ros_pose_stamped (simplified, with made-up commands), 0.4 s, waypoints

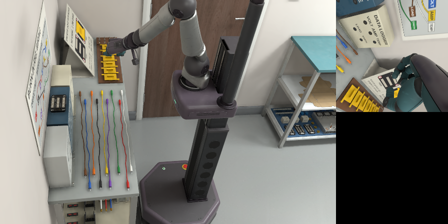R 414 -238 307, 0 -62 -79, 100 1 0, 10, tips 17 29 107, 18 65 108, 7 44 75, -10 40 66, -21 39 60. Base. Camera 494 1208 1295, -20 -70 -68, -98 17 11
pose: {position: {x: 0.4144, y: -0.2379, z: 0.3066}, orientation: {x: 0.665, y: 0.671, z: -0.231, w: 0.231}}
gripper: {position: 0.0105}
thumb: {thumb_x: 0.0175, thumb_y: 0.0287, thumb_z: 0.1069}
index: {index_x: 0.0178, index_y: 0.0648, index_z: 0.1080}
middle: {middle_x: 0.0066, middle_y: 0.0435, middle_z: 0.0746}
ring: {ring_x: -0.0100, ring_y: 0.0402, ring_z: 0.0660}
little: {little_x: -0.0209, little_y: 0.0387, little_z: 0.0597}
base: {forward: 0.0000, left: 0.0000, turn_left: 0.000}

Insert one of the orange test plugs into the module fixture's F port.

pose: {position: {x: 0.4946, y: -0.2839, z: 0.1802}, orientation: {x: 0.667, y: 0.670, z: -0.230, w: 0.231}}
thumb: {thumb_x: 0.0174, thumb_y: 0.0294, thumb_z: 0.1062}
index: {index_x: 0.0178, index_y: 0.0649, index_z: 0.1081}
middle: {middle_x: 0.0060, middle_y: 0.0437, middle_z: 0.0744}
ring: {ring_x: -0.0101, ring_y: 0.0405, ring_z: 0.0664}
little: {little_x: -0.0205, little_y: 0.0387, little_z: 0.0598}
